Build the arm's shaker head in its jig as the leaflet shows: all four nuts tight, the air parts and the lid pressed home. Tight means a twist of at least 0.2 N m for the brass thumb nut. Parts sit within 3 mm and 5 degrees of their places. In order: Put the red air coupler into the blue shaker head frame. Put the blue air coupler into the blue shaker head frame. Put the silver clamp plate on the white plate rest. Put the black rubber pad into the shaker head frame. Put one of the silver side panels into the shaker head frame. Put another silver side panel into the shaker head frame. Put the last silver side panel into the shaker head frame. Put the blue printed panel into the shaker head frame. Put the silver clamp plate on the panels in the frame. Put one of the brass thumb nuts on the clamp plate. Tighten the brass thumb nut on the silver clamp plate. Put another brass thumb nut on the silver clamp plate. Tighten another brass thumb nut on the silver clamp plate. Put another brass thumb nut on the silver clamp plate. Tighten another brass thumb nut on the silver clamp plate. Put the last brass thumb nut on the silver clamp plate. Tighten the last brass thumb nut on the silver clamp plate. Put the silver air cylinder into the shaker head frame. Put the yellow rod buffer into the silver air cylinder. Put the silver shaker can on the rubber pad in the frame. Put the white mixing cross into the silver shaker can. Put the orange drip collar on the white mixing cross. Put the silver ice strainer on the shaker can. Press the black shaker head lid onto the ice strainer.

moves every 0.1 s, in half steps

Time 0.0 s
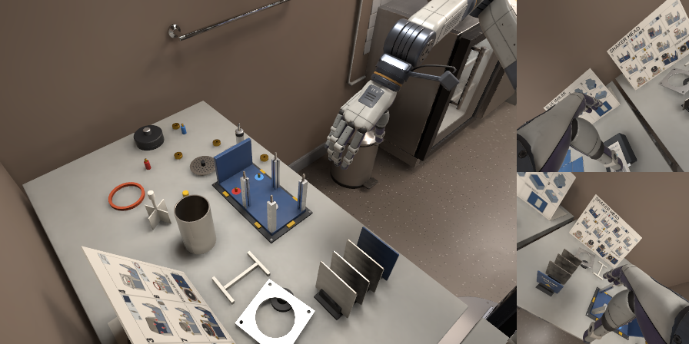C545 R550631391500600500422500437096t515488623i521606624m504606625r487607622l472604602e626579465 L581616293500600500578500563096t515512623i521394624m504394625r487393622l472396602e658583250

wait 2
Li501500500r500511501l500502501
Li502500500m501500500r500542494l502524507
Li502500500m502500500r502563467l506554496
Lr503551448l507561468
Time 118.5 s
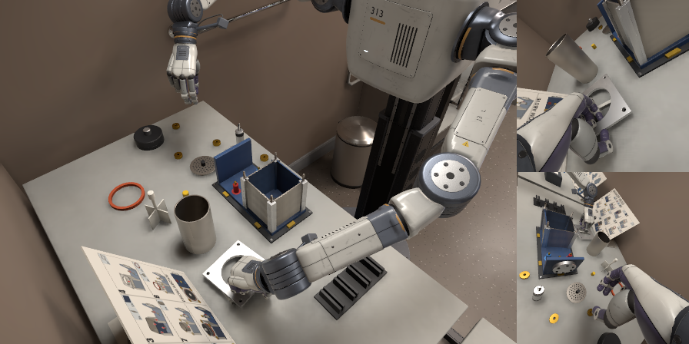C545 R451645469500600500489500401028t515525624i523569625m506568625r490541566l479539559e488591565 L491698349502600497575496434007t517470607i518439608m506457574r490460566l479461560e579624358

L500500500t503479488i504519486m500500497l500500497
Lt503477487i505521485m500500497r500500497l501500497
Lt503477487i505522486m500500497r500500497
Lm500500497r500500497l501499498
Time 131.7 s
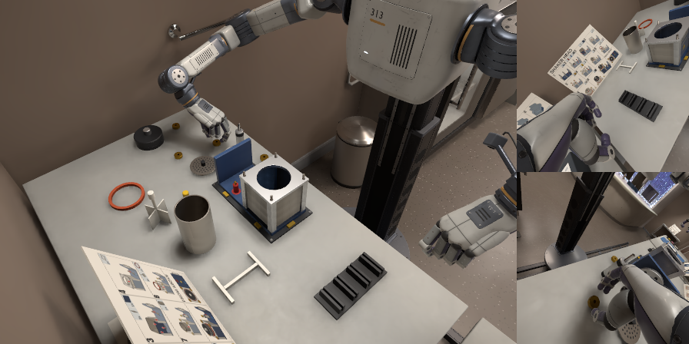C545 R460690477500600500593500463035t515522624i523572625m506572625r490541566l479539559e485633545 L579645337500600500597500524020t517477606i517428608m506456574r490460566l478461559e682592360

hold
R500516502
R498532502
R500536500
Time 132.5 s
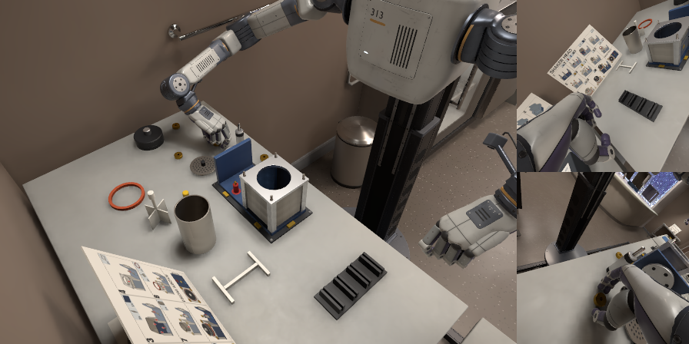C545 R460696477500600500593500463035t515522624i523572625m506572625r490541566l479539559e486635544 L579645337500600500597500524020t517477606i517428608m506456574r490460566l478461559e682592360

Rt500504500i500496500m500495500
hold
Rt500504500i500495500m500495500
Rt500503500i500495500m500495500
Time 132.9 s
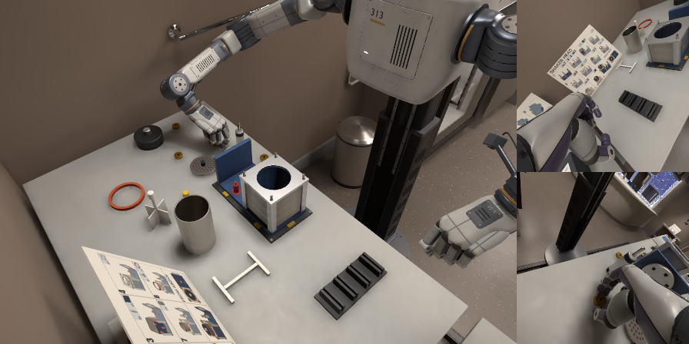C545 R460696477500600500593500463027t515525624i523568625m506567625r490541566l479539559e486635544 L579645337500600500597500524020t517477606i517428608m506456574r490460566l478461559e682592360

Rt500503500i500495500m500495500
Rt500503500i500495500m500495500
Rt500503500i500494500m500495500
Rt500498501i500494500m500500499
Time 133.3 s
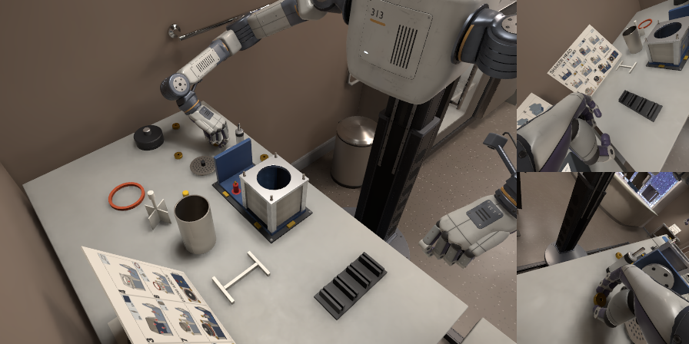C545 R460696477500600500593500463021t515527624i524564626m506563626r490541566l479539559e486635544 L579645337500600500597500524020t517477606i517428608m506456574r490460566l478461559e682592360

Rt500498500i500494499
Rt500502499i500498499m500498499
Rt501508498i500497499m500496499r500500499l500501499
Rt501513497i499496498m500494498r500500497l500500498
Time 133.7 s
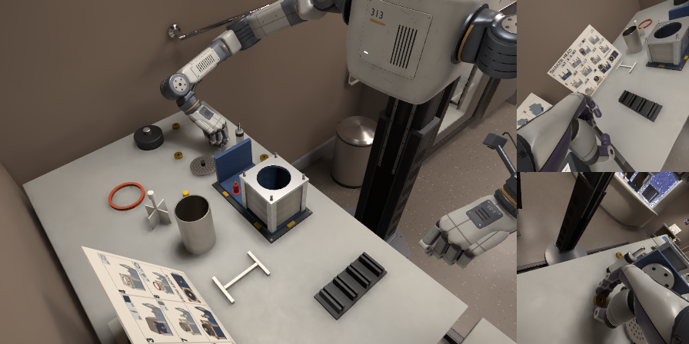C545 R460696477500600500593500463020t515527624i524561625m506562625r490541565l479539559e486635544 L579645337500600500597500524020t517477606i517428608m506456574r490460566l478461559e682592360

Rt501515497i499494498m500494498l501500497
Rm500493498r500500497l501500497
R498494500t501513497r500500497
R500484500r500500497l500500498
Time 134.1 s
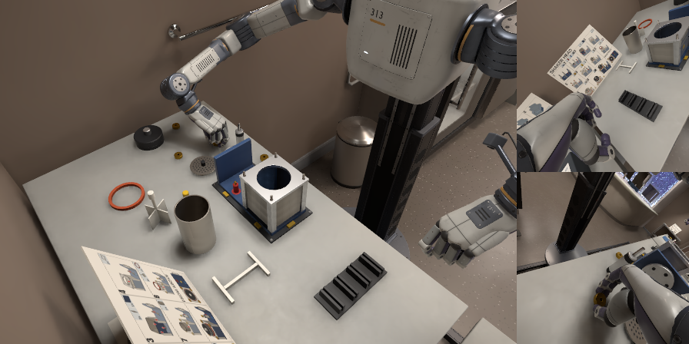C545 R460696477500600500593500463018t515528624i524561625m507562625r490541562l479539556e486635544 L579645337500600500597500524020t517477606i517428608m506456574r490460566l478461559e682592360

R500472500r500500497l500500498
R500468500
R500474500r500501497l500501498
hold
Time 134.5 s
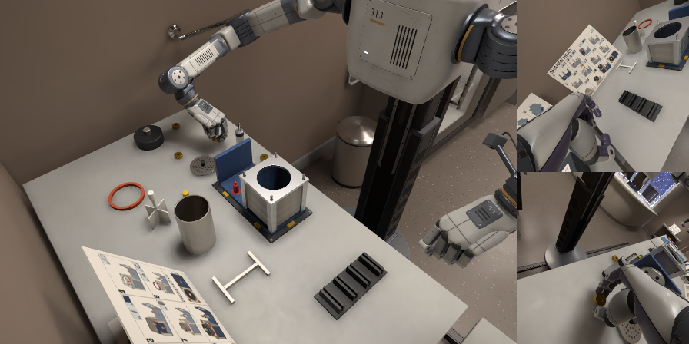C545 R460690477500600500593500463018t515528624i524561625m507562625r490541558l479540553e485633545 L579645337500600500597500524020t517477606i517428608m506456574r490460566l478461559e682592360

R500496500
Rm499493497r500501498l500501499
hold
R500500500500498500500
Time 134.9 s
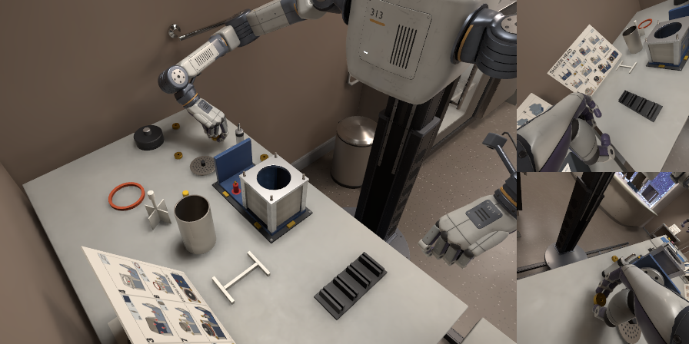C545 R460690477500600500593500463018t515528624i524561625m506561625r490542557l478541552e485633545 L579645337500600500597500524020t517477606i517428608m506456574r490460566l478461559e682592360

Rr499501499l500501499
hold
R500498500
R500486500
R500468500
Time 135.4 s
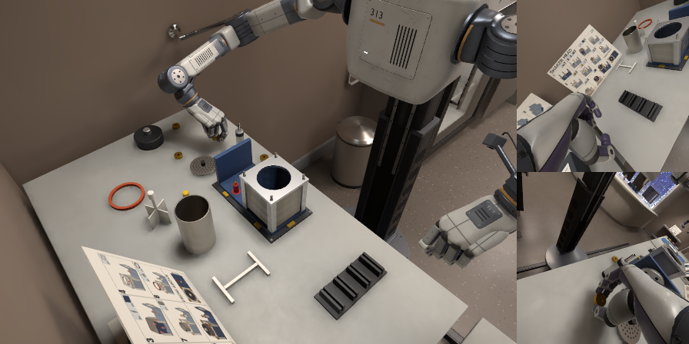C545 R460690477500600500593500464018t515528624i524561625m506561625r490543556l478542551e485633545 L579645337500600500597500524020t517477606i517428608m506456574r490460566l478461559e682592360

R502444498
R509426494
R522412484
R538408473
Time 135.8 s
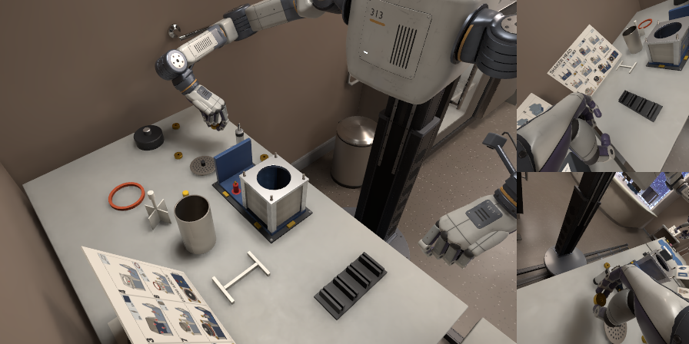C545 R461678476500600500593500464018t515528624i524561625m506561625r490543556l478542551e483628547 L579645337500600500597500524020t517477606i517428608m506456574r490460566l478461559e682592360

R558418460
R576432446
R592452433
R602466422e488526455
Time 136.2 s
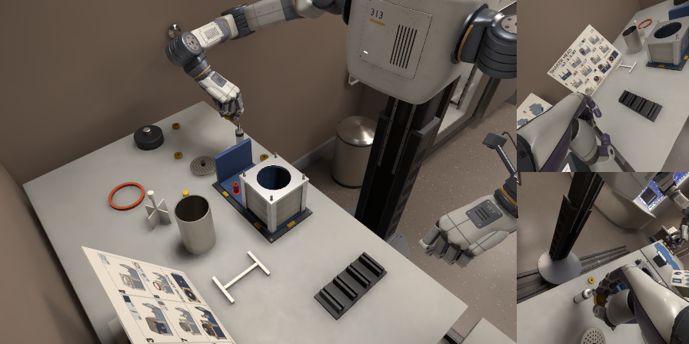C545 R476661466499600500593501464018t515528624i524561625m506561625r490543556l478542551e481628544 L579645337500600500597500524020t517477606i517428608m506456574r490460566l478461559e682592360

R605478415
R604484409
R597486402
R591484393
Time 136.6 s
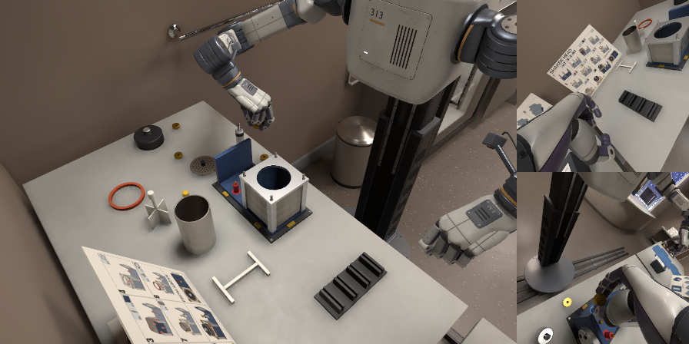C545 R495658450499600500593501464018t515528624i524561625m506561625r490543556l478542551e479636528 L579645337500600500597500524020t517477606i517428608m506456574r490460566l478461559e682592360

R582484388m500492497
R575484384
R569486381
R563488382
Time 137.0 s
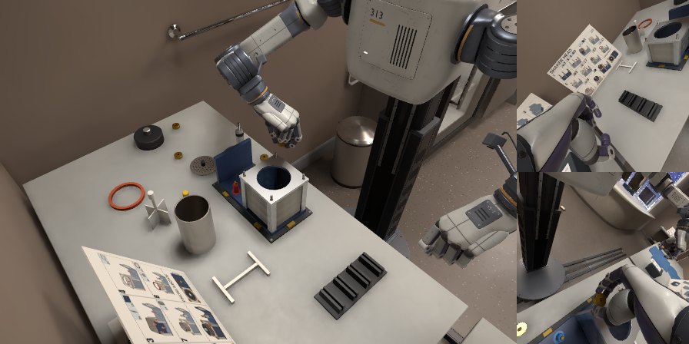C545 R513654424500600501593501464018t515528624i524561625m506561625r490543556l478542551e479642501 L579645337500600500597500524020t517477606i517428608m506456574r490460566l478461559e682592360

R551494398
R540498416
R528504438
R521508458
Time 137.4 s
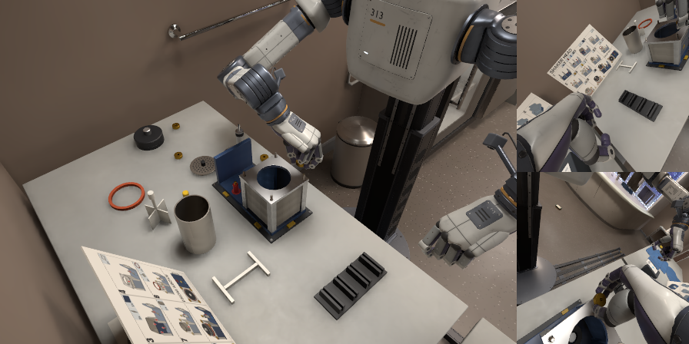C545 R521654408500600501593500464018t515528624i524561625m506561625r490543556l478542551e483642482 L579645337500600500597500524020t517477606i517428608m506456574r490460566l478461559e682592360

R511510480
R503508493
R498506500
R498506500
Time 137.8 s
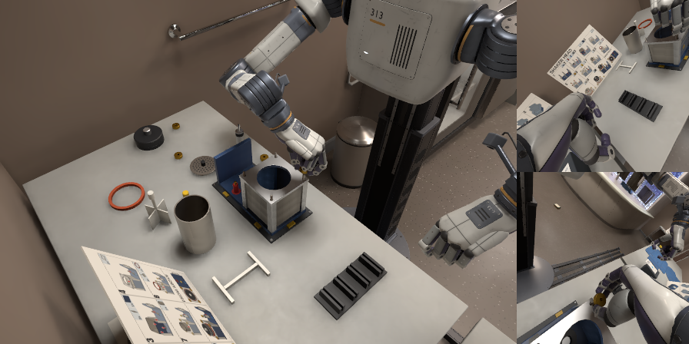C545 R523655404500600500593500464018t515528624i524561625m506561625r490543556l478542551e484642480 L579645337500600500597500524020t517477606i517428608m506456574r490460566l478461559e682592360

R500504500
hold
hold
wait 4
R498508500
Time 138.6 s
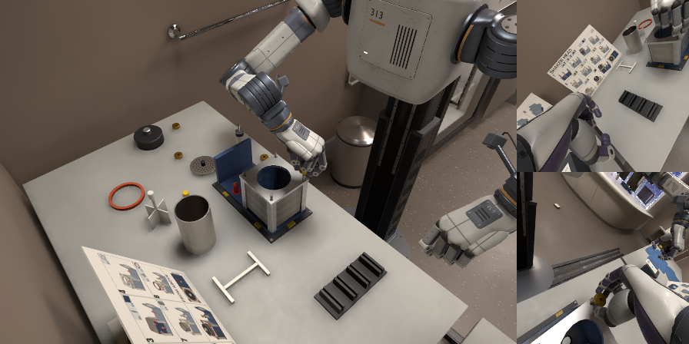C545 R523656404500600500593500464018t515528624i524561625m506561625r490543556l478542551e484642480 L579645337500600500597500524020t517477606i517428608m506456574r490460566l478461559e682592360

R498516500
R498520500
R500516500i499495499m500492496
hold
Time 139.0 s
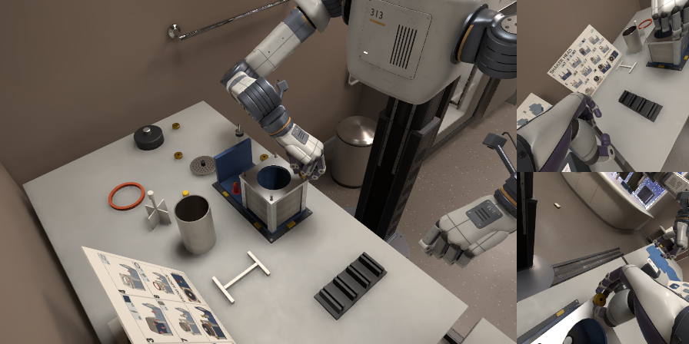C545 R523659404500600500593500464018t515528624i524561625m506561625r490543556l478542551e484644481 L579645337500600500597500524020t517477606i517428608m506456574r490460566l478461559e682592360

hold
R500500500
hold
hold
R500508500
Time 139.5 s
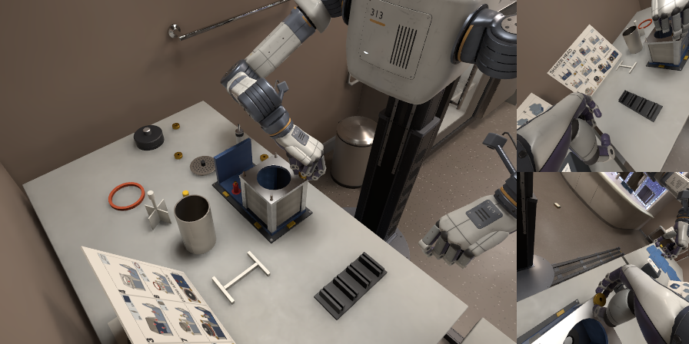C545 R523660404500600500593500464018t515528624i524561626m506561625r490543556l478542551e485644482 L579645337500600500597500524020t517477606i517428608m506456574r490460566l478461559e682592360

R500514500500506500500
R500512500500536500500
R500504500500568500500
R498502500500586500500
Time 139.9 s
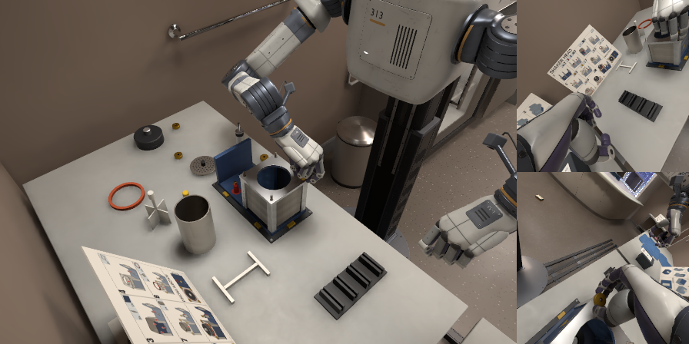C545 R523661404500600500583500444018t515528624i524561625m507561624r490543556l478542551e485646486 L579645337500600500597500524020t517477606i517428608m506456574r490460566l478461559e682592360

R498502500500592500500e516530546
R498502500500592500500
R498502500498592500500
R498502500498590500500
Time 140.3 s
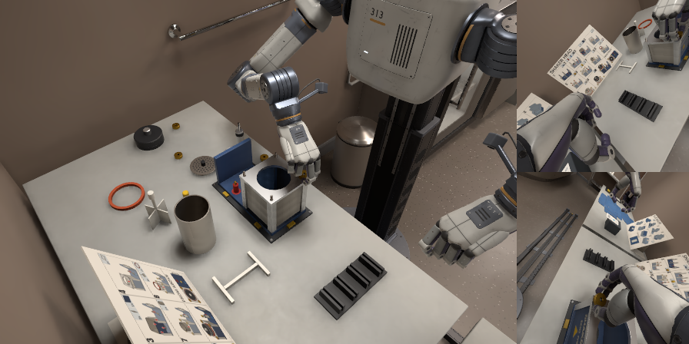C545 R523661404500600501541500409018t515528624i524561625m507561625r490543556l478542551e489652493 L579645337500600500597500524020t517477606i517428608m506456574r490460566l478461559e682592360

R498502502500590500500
R498502502500592500500
R498502500500586500500
R500500502500556502500
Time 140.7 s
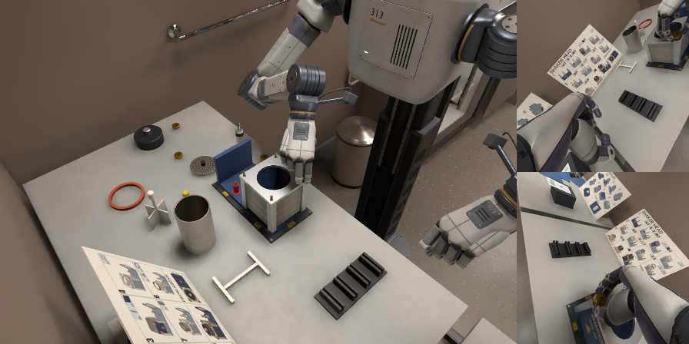C545 R522662404501600500474500404018t515528624i524561626m507561625r490543556l478542551e496658490 L579645337500600500597500524020t517477606i517428608m506456574r490460566l478461559e682592360

R500500502
Rt503512497m499491496
R500502500500500500500
hold
